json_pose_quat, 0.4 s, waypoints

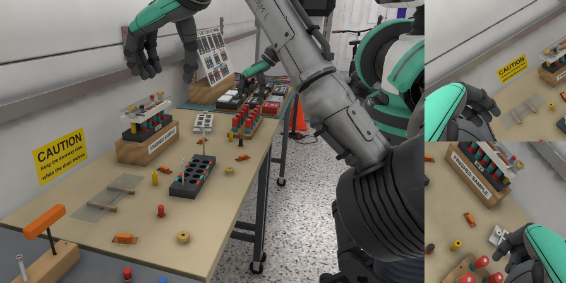R 443 -352 998, 0 0 -100, 97 24 0, 28, tips 15 17 124, 16 76 125, 7 44 74, -10 40 66, -22 39 59. L 482 277 1203, 5 -28 -96, -97 22 -12, 48, tips 15 -15 124, 21 -78 126, 4 -78 125, -12 -78 122, -28 -81 109. Base. Camera 278 766 1298, 24 -89 -38, -96 -27 0
{"right": {"position": [0.443, -0.352, 0.998], "rotation": [0.002, -0.617, -0.787, -0.001], "gripper": 0.028, "thumb": [0.015, 0.017, 0.124], "index": [0.016, 0.076, 0.125], "middle": [0.007, 0.044, 0.074], "ring": [-0.010, 0.040, 0.066], "little": [-0.022, 0.039, 0.059]}, "left": {"position": [0.482, 0.277, 1.203], "rotation": [0.065, 0.611, -0.779, 0.125], "gripper": 0.048, "thumb": [0.015, -0.015, 0.124], "index": [0.021, -0.078, 0.126], "middle": [0.004, -0.078, 0.125], "ring": [-0.012, -0.078, 0.122], "little": [-0.028, -0.081, 0.109]}, "base": [0.000, 0.000, 0.000]}

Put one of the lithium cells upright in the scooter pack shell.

{"right": {"position": [0.442, -0.355, 0.956], "rotation": [-0.002, -0.610, -0.792, 0.001], "gripper": 0.018, "thumb": [0.015, 0.025, 0.124], "index": [0.015, 0.069, 0.125], "middle": [0.006, 0.044, 0.075], "ring": [-0.010, 0.041, 0.066]}, "left": {"position": [0.479, 0.213, 1.113], "rotation": [0.120, 0.515, -0.817, 0.231], "gripper": 0.037, "thumb": [0.015, -0.019, 0.124], "index": [0.021, -0.072, 0.126], "middle": [0.004, -0.072, 0.125], "ring": [-0.012, -0.072, 0.122], "little": [-0.028, -0.074, 0.109]}}
